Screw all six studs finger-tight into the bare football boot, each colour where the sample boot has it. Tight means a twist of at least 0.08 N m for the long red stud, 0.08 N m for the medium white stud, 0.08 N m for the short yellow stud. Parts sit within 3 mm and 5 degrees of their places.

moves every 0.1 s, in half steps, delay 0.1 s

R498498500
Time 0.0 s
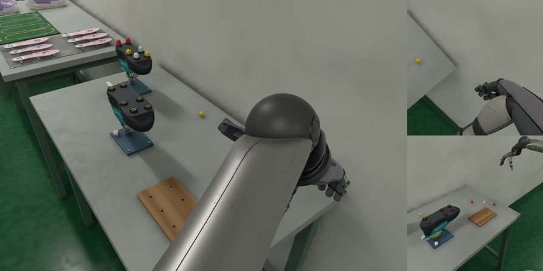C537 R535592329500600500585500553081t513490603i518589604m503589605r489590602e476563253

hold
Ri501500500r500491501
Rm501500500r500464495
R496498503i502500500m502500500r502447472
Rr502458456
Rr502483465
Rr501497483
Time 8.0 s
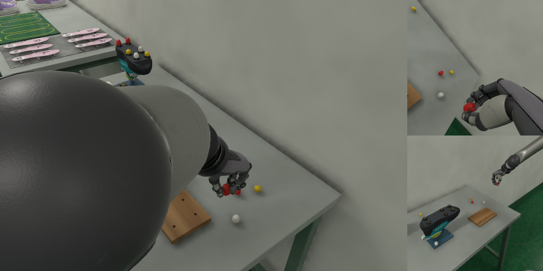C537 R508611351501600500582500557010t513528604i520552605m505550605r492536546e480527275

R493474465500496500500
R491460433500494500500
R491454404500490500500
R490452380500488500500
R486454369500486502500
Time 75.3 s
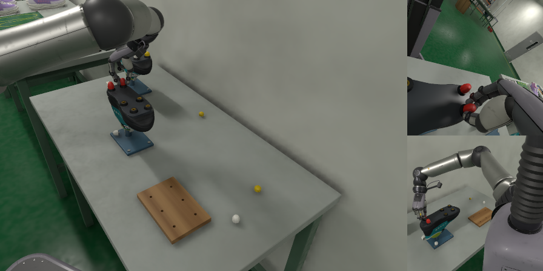C537 R440612461500600499414501552009t512528604i520549606m505549605r492535547e455546383

R498498498504620499500t502508498i499495499m500496499
R496498499504580501500t500499500i500499500m500499500
R496500499502516500500t500498500i500501500m500501500
R498500498500446498500t500497500i500502500m500502500
R498500498500392498500t500497500i499504499m500503499
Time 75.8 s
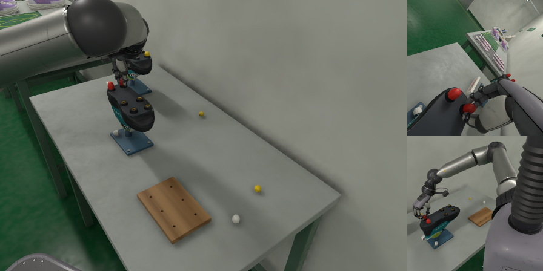C537 R440612460500600500436500577014t512526604i521552606m505552606r492535547e456544374

R498500498500366500500t500495500i500508499m500507499r500499502
R496500501502358502500i499507499m500507500r500499504
R494498501502356502500m500506500r500498505
R494498501500354502500t501499501i500501500m500501500r500499505
R494498501500356500500i500499500r500500504
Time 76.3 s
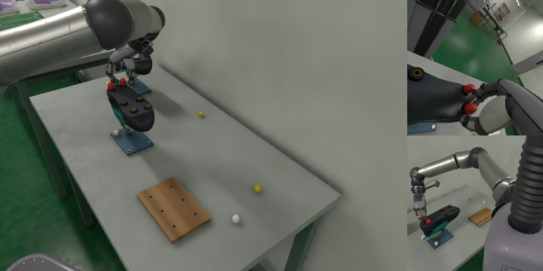C537 R439612461500600501402500480026t512521604i519559605m505560605r492533552e452548397

R495500497498356498500
R497498496500356498500r500500502
R499498496500356498500
R501500492500356498500m501505502e463470537
R499500492500354498500m501508503e461448523
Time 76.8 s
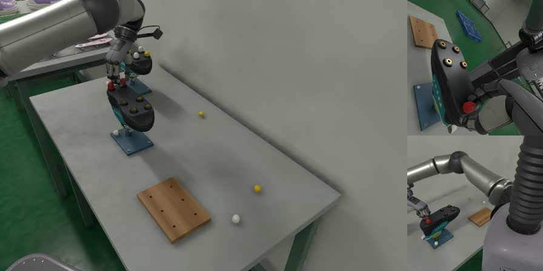C537 R438612460499600500485500401025t513521605i520558605m505557605r492534556e443547413

R499496496501354496500e467438509
R498496500500356498500m501500500
R498498500500358498500
R500498498500358500500m500499499
R498498498500356500500
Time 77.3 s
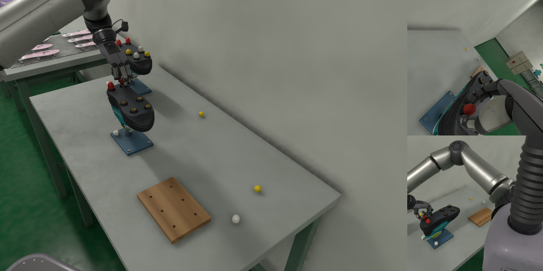C537 R439612459500600500576500434025t513521605i520558605m506558605r492534556e439536410

R498496498500356500500
R496498501500358500500
R496498501500358500500
R498498500500358500500
R498498498502376500500t500506499i500496500m500496500
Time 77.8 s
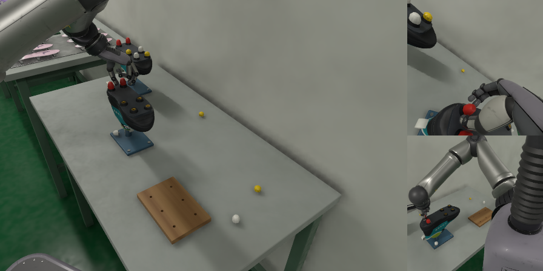C537 R440612459500600500592500539025t513521605i520558605m505558605r492534556e448533390

R498498498502416500500
R496498501502454498500t500505500i500496500m500496500
Rt500503500i500496500m500496500
Rt500503500i500496500m500496500
Rt500499500i500495500m500496500
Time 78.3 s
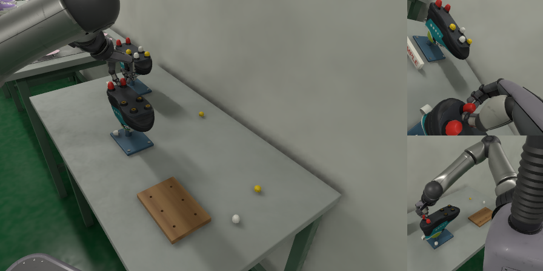C537 R440612459501600501570499572013t512526604i520553605m505552605r492534556e452536380

Ri500501500m500495500
Rt501506498i500498499m500499499
R498500498500524500500t501514496i499495498m500497498r500500498
R498498498500570502500
R500498500500612500500t501511497i499494498m499496498r500500497e465478598
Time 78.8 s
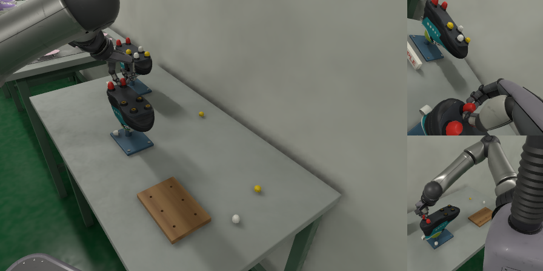C537 R440612459500600501585500552011t512528604i520552605m506550605r492534554e451534384

R498498502500636500500
R500498502500642498500t502512496i499494498m499495498r500500498
R500498500500644498500t503515495i499493498m500495498r500500498
R500498500498644500500t504517494m500495498r500500498
R500498500498644500500r500500498
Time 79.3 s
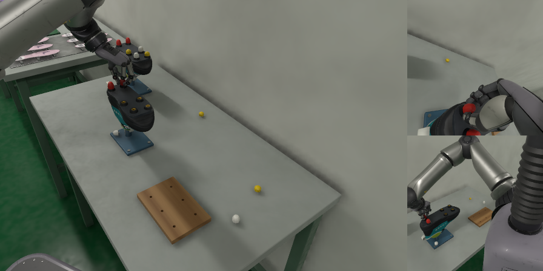C537 R439612459500600500585500448010t511528604i520550605m505549604r492534550e441534407

R500498500500642500500r500500498
R500498500500642500500i498494498r500501498
R500498498500644500500
R502498498500644500500
R502498498500644500500r500501499
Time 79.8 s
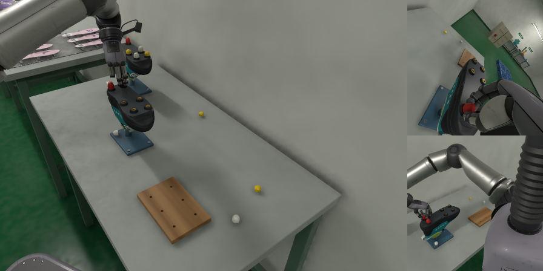C537 R438612460500600500503500400010t511528604i520551605m505549604r492535548e439542415

R502498498500644500500
R501498496500644500500
R501498496500644500500t505516495i499493498r499501499
R499498496500646502500e560518409
R499498496500646500500e564522388
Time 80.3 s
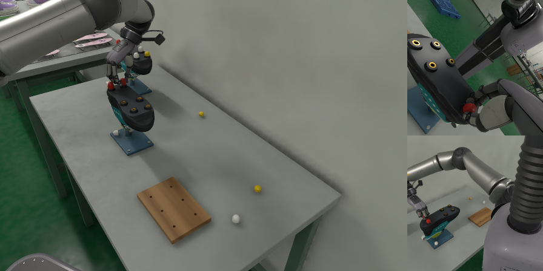C537 R439612461500600499412500453010t511528604i520551605m505549604r491536547e447545405

R501498496502646502500
R499498496502644500500
R499498496502644500500
R497498496502644500500
R497498496502626502500t503509497i499495498m500497498
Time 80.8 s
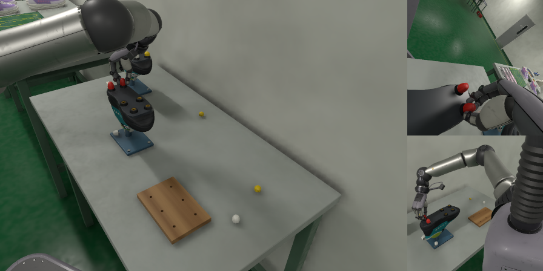C537 R440612461501600499419502558009t511529604i520552605m505550605r491536547e456545379

R495500497505586503500t500501500i500499500m500499500
R496502499502524502500t500498500i500501500m500501500
R496502499502452500500t500497500i500502500m500502500
R498502498500398500500t501496500i500504500m500503500
R498500500500370502500t501494500i500505500m500506500r500499502
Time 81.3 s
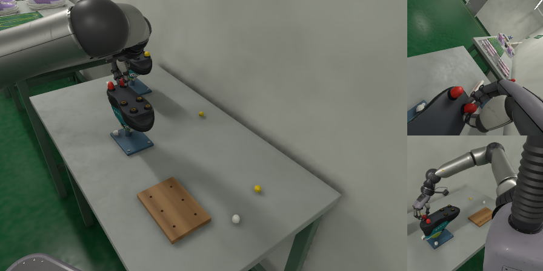C537 R440612460500600499417501556017t510525604i520555606m505554605r491536547e456546377

R498498500500364502500t502495500m500506500r500499504
R496498501502362502500m501505500r500499504
R496498501502362502500m501501500r500499505
R496498501500362500500r501499504
R496500499498362498500r501499504
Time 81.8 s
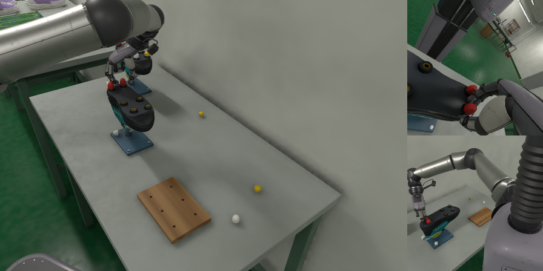C537 R439612461499600500407499464025t512521604i520557605m506559605r491534553e450549401

R497498496500362498500
R497498496500360498500r500500501
R501500492500360498500m501504502
R503500490500360498500m501509503e465462527
R499498494502362498500e464440515
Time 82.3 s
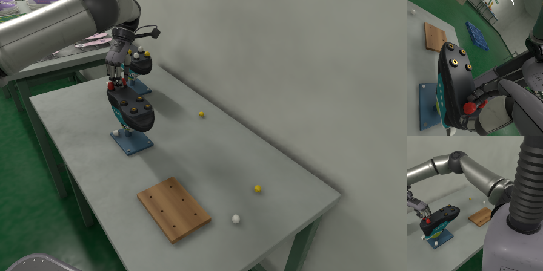C537 R438613460499600500487500401025t512521604i520558606m505558605r492534555e442546414

R498496500500362498500m500501500
R498498500500362498500
R500498500500380498500t500505501i500494500m500494500
R500498498500418498500
R496498499500456500500t500505500i500494500m500494500
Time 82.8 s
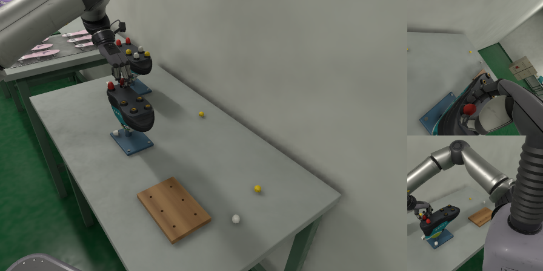C537 R439612459500600500573499432018t512524605i520554606m505555606r492534555e439536411

R496498501t500502500i500494500m500494500
Ri500494500m500494500
Ri500499499m500494499
Rt500503499i499497499m500498499
Rt501510497i499494498m500497498
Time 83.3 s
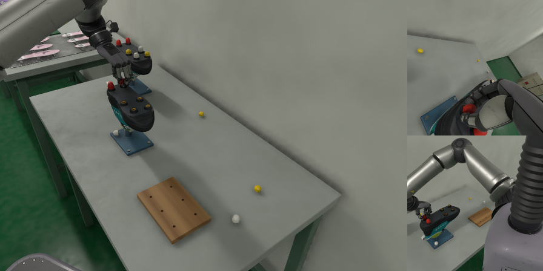C537 R439612459500600500578500438012t512525605i520550606m506549606r492534555e440535410

Rt501515495i498491497m499495497r500500497
R498498500500504500500m499494497
R498498500500536500500
R498498498500576500500t502513496i499493498r500500498
R498498498500604498500r500500498
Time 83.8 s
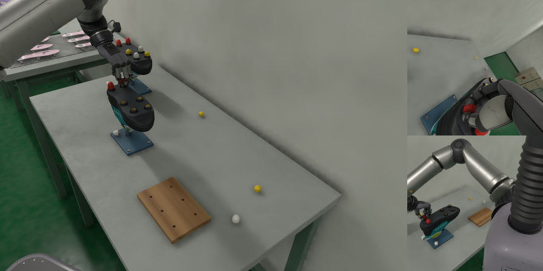C537 R439612459500600500558500418010t511526604i521548606m505549605r492534552e439537412

R498498498500614498500t503514496i498493498m500493497r500500498
R498498498500616500500t504516495i498492497r500500498
R496498499500616500500t504514496i498493498r500500498
R496498501500616500500i499494498r500501498
R498498500500618500500t504515495i498493497
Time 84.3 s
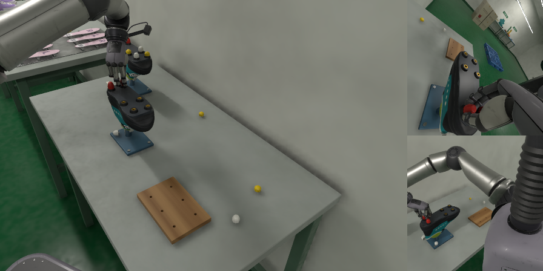C537 R438612460500600499480499402010t511526605i520548606m505549605r492534549e440543415

R498498500502618500500t503513496m500494497r500501499
R498498498500612500500t504515495m500492496r500501499
R498498500500580500500t505517495i498492497
R496498501500542498500t508518494m498490495
Rt510518494
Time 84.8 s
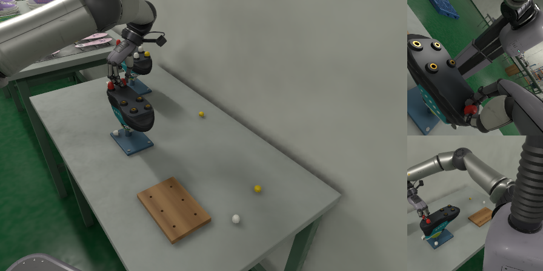C537 R439612460498600499421498439009t507527604i520547605m507551606r492536547e445546408

Rt512517494m498489494
hold
R496500501502502498500t512520493i498491497m498488494
R494500503502510498500t512521492i498490496m498487493
R495500505502522498500
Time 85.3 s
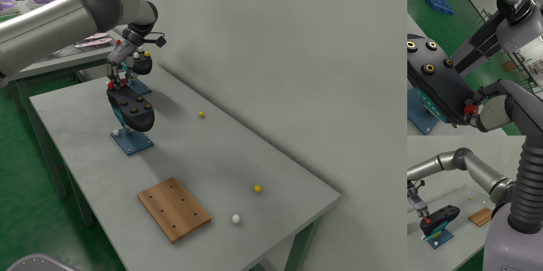C537 R439612461499600499418498442009t509527604i520548606m505550605r492536547e446546408

R496498503502530498500m499488494
R496498503502532498500t511522491i498489495m499488494e517506476
R496498503502534498500i497488495
R498498500500534498500e520514471
R498498500500534500500t511523491m500487494
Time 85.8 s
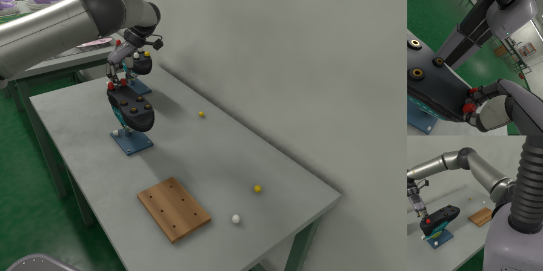C537 R439612461500600499407499462009t510527604i520548605m505549605r492536547e449547403

R498498500500534500500
R498498500500534500500
R498498500502534500500t512522491e514502470
R498500500502534500500t513521492i498489496
R498500500500534498500t513520492m497487493
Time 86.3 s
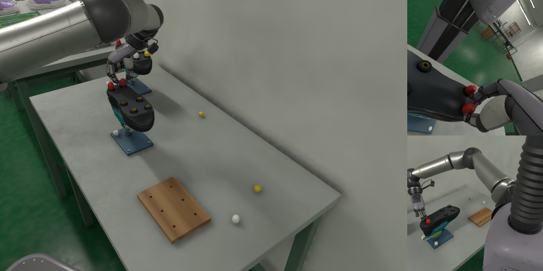C537 R439612461499600500401499490010t509527604i520548605m508550606r492536547e452548397

R498500500500534498500t513519493i498490497m497488494
R498498498500536500500
R498498498500536500500t512518494m499491496
R498498498500534500500t512517494i497491496m499491496
R498500500500534500500t510516495m499492496
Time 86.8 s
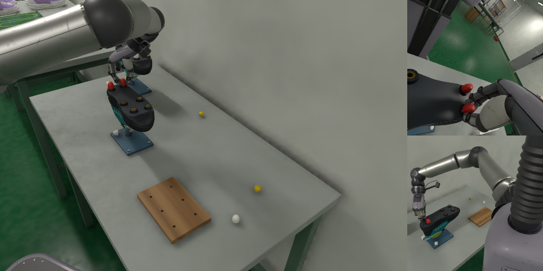C537 R439612461499600500401499514009t510527604i521547606m506549605r492536547e454547391

R498500500500534500500t510515495i497493497
R498500500500534500500
R498500502500534498500t511517494i498492497m499490495
R498500502500534498500t512520493i498491497m499489495
R498498502500536500500t513522492i497491496m499488494
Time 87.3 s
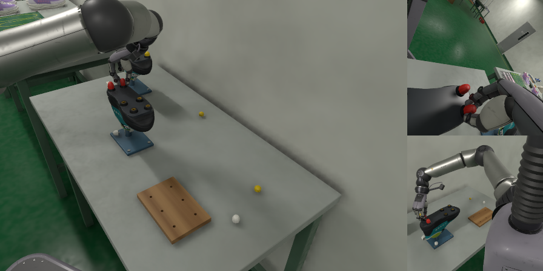C537 R439612461499600500408500538008t508527604i521546605m505549605r492536547e455546384

R498498502500536500500
R499500504500536500500t515521492
R499500504500534498500
R496498501500534500500i498489496m501492497
R496498499500534500500m501495498
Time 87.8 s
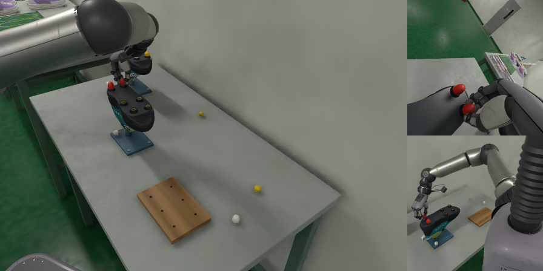C537 R439612461500600500421499561007t508528604i520548606m504546604r492536547e456545379

R496500499500534500500
R495500497500534500500t513518493m500494497
R495500497500534500500t513517494i497490496m500494497
R496500499498534500500t513516495m500494497
R496500499498534500500t514515495
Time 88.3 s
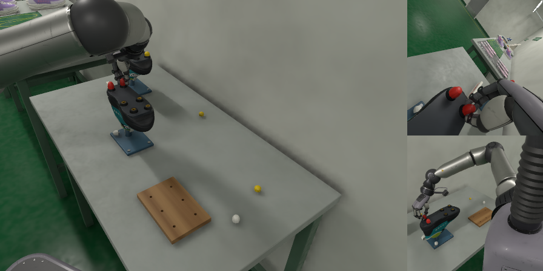C537 R440612461499600501441499581006t505528603i521547605m505547604r492536547e455543374

R496500499500524498500i497491496
R498498498500514498500i497492497
R498498498
hold
hold
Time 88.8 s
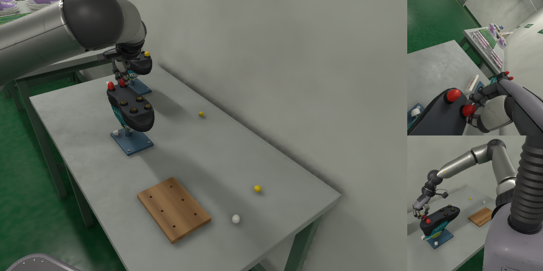C537 R440612461500600501448499585006t505529603i520547606m505547604r492536547e454540373

R495496497498496500500t512512497i498492497m500495498
R495492495498492500500t503504499i500496499m500499500
R500480486500488500500t498499500i500499500m500503501
R509466475500482500500t498498500i500501500m500504501
R528452452500472498500t499496500i499501499m500504500
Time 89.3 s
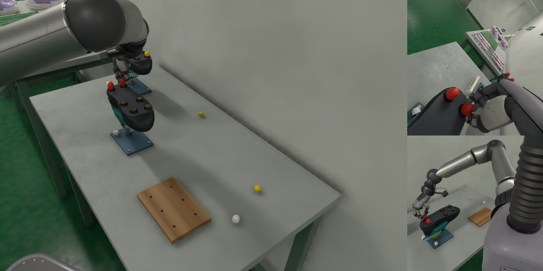C537 R440610460499600500443499582011t505528603i521552607m505551606r492536547e455542372

R549448431500460498500t499495500i499501499m500502499
R570460408500444500500t503492500i500508498m500502497r500499503
R583474398500432500500t506494501i500508499r500499504
R586494393498420500500t506496501m500504500r500499505
R586506393498412498500t505499501r500499505
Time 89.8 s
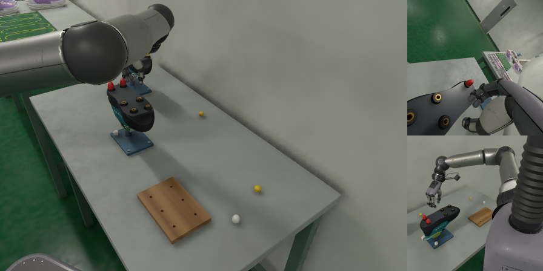C537 R455603441500600501414499551027t509519604i520559605m505558605r492535551e456550361

R584518394498406500500
R585526396500402500500
R583536398500400500500r500500501
R582544402498398498500
R582550406498396498500
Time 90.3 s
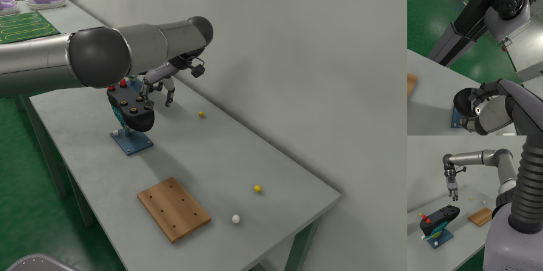C537 R475611416500600501404500472028t512519605i520560605m505559605r492534555e457551364

R584554408498396498500i500499500
R587556410498396500500
R589556409498398500500
R591556409498400498500
R590558407498404498500
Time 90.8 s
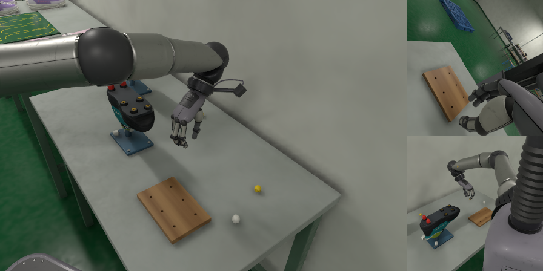C537 R493622398500600501445500417027t512519605i520559605m505559605r492534555e458554367

R588562407498408498500
R586564408498414498500
R579562413500424498500
R570560420500438498500
R554552434500452498500
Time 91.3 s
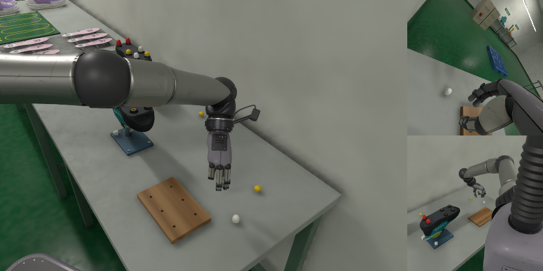C537 R511637378500600501503501400027t512519605i520559605m505559605r492534555e457560358

R539544448498466498500
R521532465498478500500
R511522476500486500500
R503512490
hold
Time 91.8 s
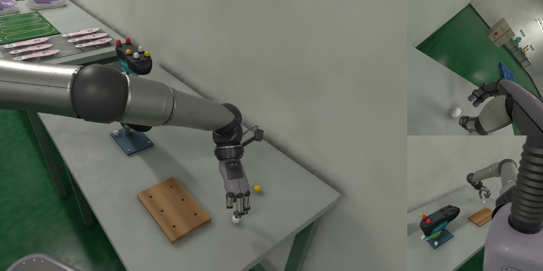C537 R517644370499600500521501402027t512519605i520559605m505559605r492534555e457563356

R498500498
hold
hold
R498518498
R498536498
R498546500
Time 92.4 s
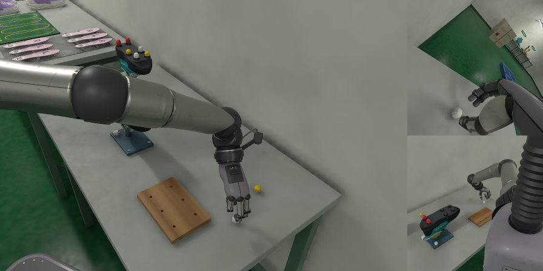C537 R517649369500600500521500402027t512519605i520559605m505559605r492534555e458563358

R498542502t501505499i500497500m501496500
R498530502t501506499i500496500
R496520501t500505500i500496500m500495500
Rt500503500i500496500m500495500
Rt500503500i500496500m500495500
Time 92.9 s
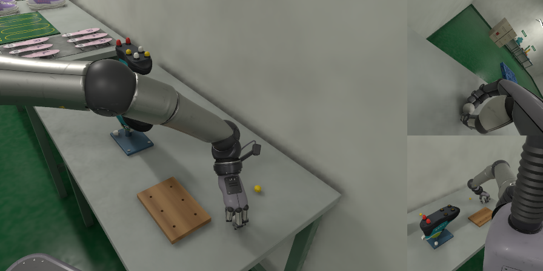C537 R517655369500600500521500402015t513525604i520553605m505552605r492534555e459565364

Rt500504500i500496500m500495500
Rt500499500i500496500m500497500
Rt500501500i500499500m500499500
R496496501t501507498i499499499m500498498r500500499
R489482506498494500500t501512497i499497499m500496498r500500497
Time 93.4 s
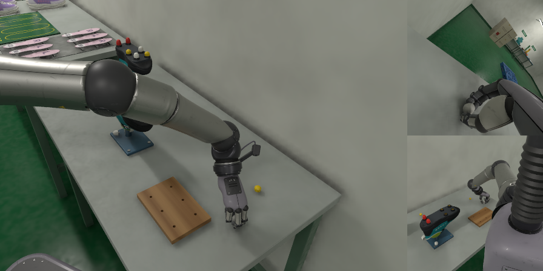C537 R517654369500600500521500402012t513526604i520552605m506550605r492534555e459565364

R478466513498484500500t501512496i499496498
R460450534500470500500i499494498m499495498r500500498e478526398
R447440554500454500500t500510497r500500498e461572376
R437428573502438498500r500500498e452594387
R434416580501424496500r500500498e452580416
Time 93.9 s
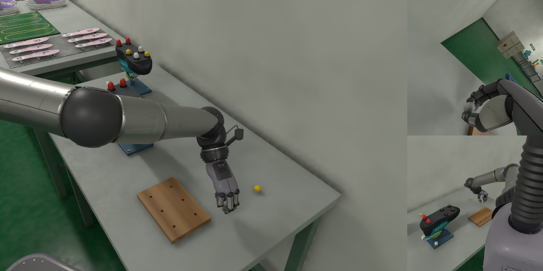C537 R507643380499600500551501414011t513528604i519552605m505549605r492534551e453573344

R434408582499414496500e457554435
R434408582499406496500r500500498
R433412584500400498500
R429416584500396498500
R423424585498392498500r500501499
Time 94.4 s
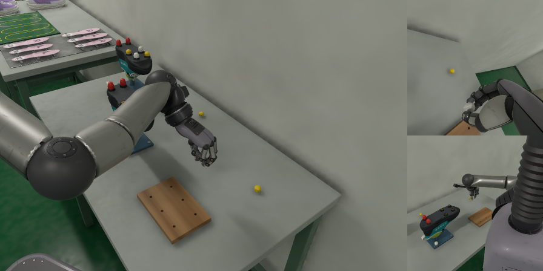C537 R493623398501600501596499472011t513528604i519552605m505549605r492534548e445582333

R417432588498392498500
R412440593498392500500
R410446597500392500500r500501499
R407450601500396502500
R405454602500400502500
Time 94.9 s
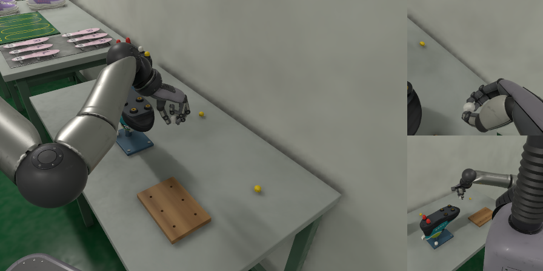C537 R474610419501600500586499551010t513528604i519552605m505549605r492536547e445581332

R406460598500412502500
R413468590500426500500
R425480575500444502500
R439492559500460502500
R457504540500476502500
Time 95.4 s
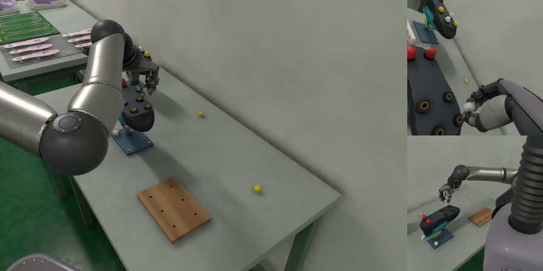C537 R458605435501600500554499584010t512528604i519552605m505549605r492536547e452572341

R473508526502486502500
R485508512
R493504505
R496500503500498500500
hold
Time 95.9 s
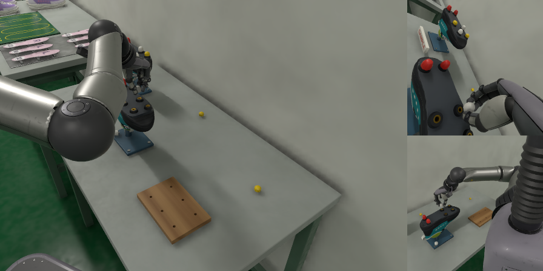C537 R455607439500600501548499588010t512528604i519552605m505549605r492536547e453570343

hold
R501508504t500512496i499493498
R501518506t500515495i499491497m500494498
R501524506
R501522504r499501500
